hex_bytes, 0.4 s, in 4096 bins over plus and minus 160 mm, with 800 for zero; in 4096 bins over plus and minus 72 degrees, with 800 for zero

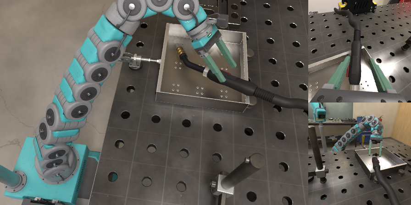R 240 639 462, 62 64 -46, -60 1 -80, 56. Camera 1619, 3 88 48, 100 -3 0

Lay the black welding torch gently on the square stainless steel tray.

84D88564B7FA81A8034D3
